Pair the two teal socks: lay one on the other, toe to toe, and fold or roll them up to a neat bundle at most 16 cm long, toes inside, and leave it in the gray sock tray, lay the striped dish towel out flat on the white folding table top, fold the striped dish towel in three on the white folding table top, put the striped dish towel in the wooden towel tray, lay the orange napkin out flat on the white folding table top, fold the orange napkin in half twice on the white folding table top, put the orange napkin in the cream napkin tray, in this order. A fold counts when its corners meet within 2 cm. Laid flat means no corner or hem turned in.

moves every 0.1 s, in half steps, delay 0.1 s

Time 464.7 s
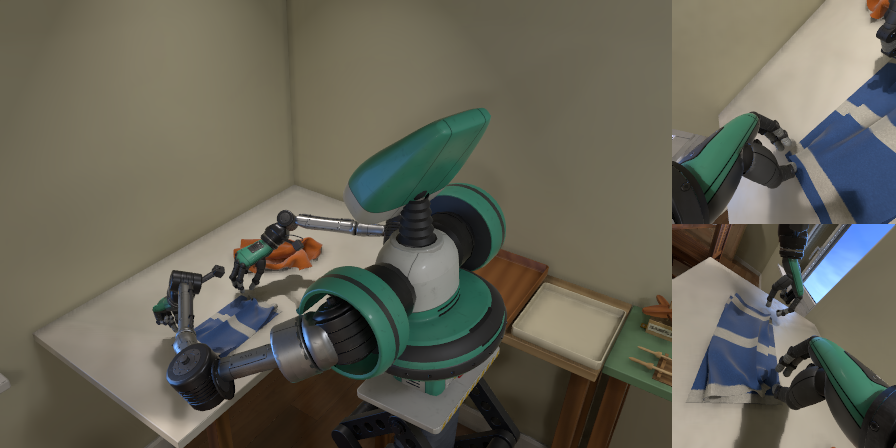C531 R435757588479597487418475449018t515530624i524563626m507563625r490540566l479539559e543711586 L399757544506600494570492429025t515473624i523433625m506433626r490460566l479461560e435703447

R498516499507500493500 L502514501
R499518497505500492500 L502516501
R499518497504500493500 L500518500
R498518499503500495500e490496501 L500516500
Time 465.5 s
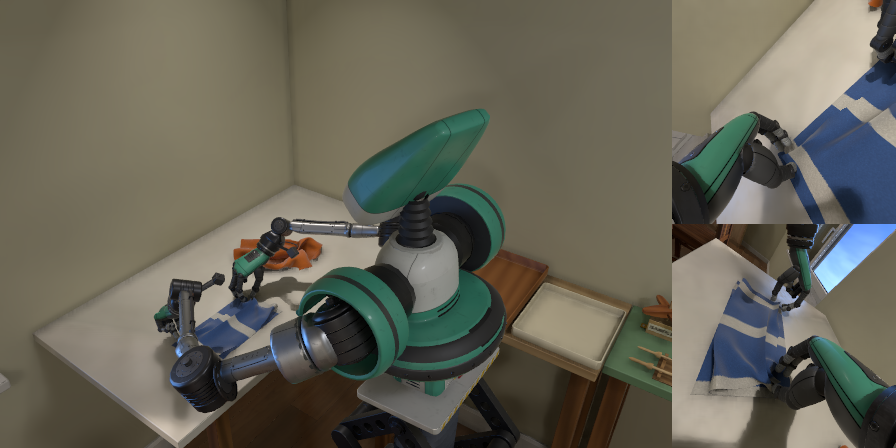C531 R435765588487599492416485447018t515530624i524563626m507563625r490540566l479539559e540711585 L399764544507600494569491428025t515473624i523433625m506433626r490460566l479461560e436705448

hold
hold
hold
Rt500505500i500494500m500496501 Lt500495500i500504500m500505500
hold
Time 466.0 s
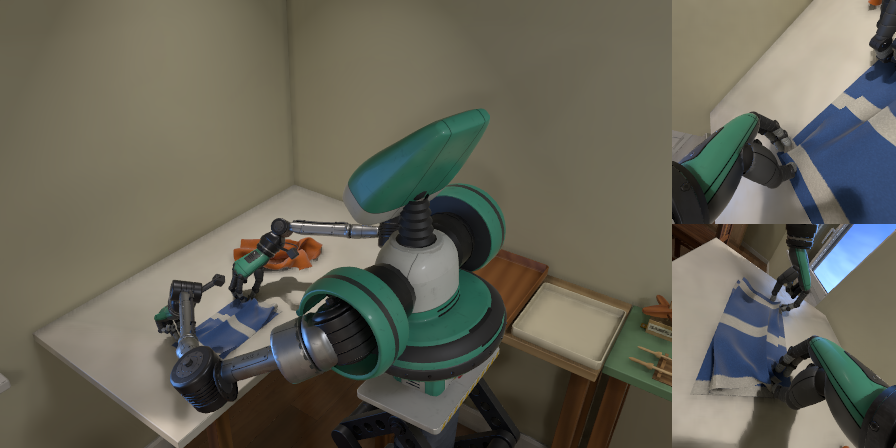C531 R435765588487599492416485447018t515531624i524563626m507563625r490540566l479539559e539711585 L399764544507600494569491428025t515473624i523433625m506434626r490460566l479461560e436705448

Rt500505500i500493499m500495500 Lt500495500m500506500
Rt500505500i500493500m500494500 Lt500496500i500504500m500506500
Rt500505500i500494500m500494500 Lt500496500i500504500m500506500
Rt500505500i500494500m500494500 Lt500496500i500504500m500506499
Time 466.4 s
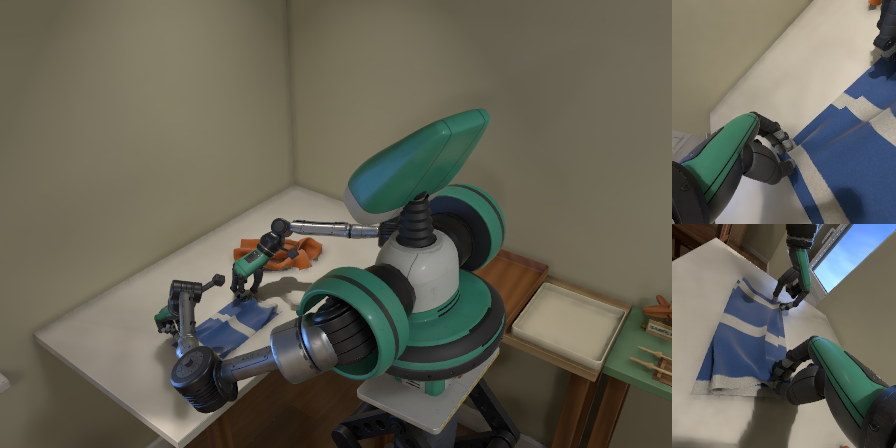C531 R435765588487599492416485447004t515537625i524554626m507557626r490540566l479539559e539711585 L399764544507600494569491428012t515467624i523438625m506441626r490460566l479461560e436705448

Rt500505499i500493498m500494499 Lt500496500i500504500m500506499
Rt500506499m500494499 Lt500496500i500504500m500505500
Rt500507500m500494500 Lt500495500i500504500m500504500
Lt500495500i500504500m500505500
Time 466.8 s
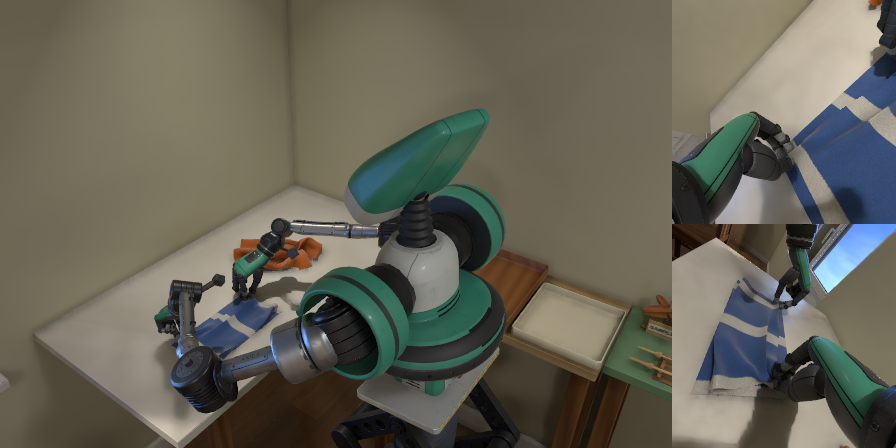C531 R435765588487599492416485447000t514539625i525550626m507549626r490540566l479539559e540711585 L399764544507600494569491428001t515462625i523444625m506448625r490460566l479461560e436705448

Rt501508499 Lt500495500i500505500m500505500
Rt501511496i497494498m499495497r500500499 Lt500493499i500505500
Rt502518494i496491497m498492495r500500497l500501498 Lt500494500i500506500
Rt502524491i495488495m498489494l501500497 Lt500496499i500507499
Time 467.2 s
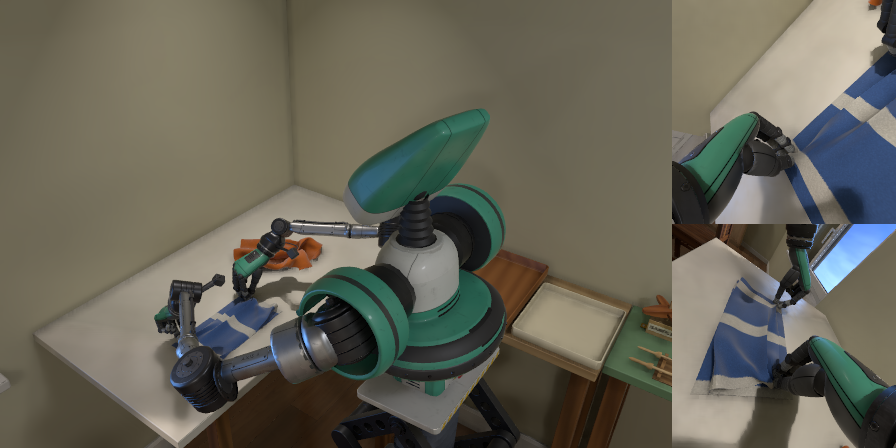C531 R435765588487599492416485447000t514540626i525550626m507548626r490540566l479539559e540711585 L399764544507600494569491428000t515462626i524446626m507449627r490460566l479461560e436705448

Rr500500497l501501497 Lt500492497i499504498m499506497
Rr500500497l501501498 Lt501483494i498508497m499509495r500500498l500500498
Rl500500498 Lt502475492i497509496m499511494r500500497
Rr500500497l500500498 Lt503473491i497509496m499511494l501500497
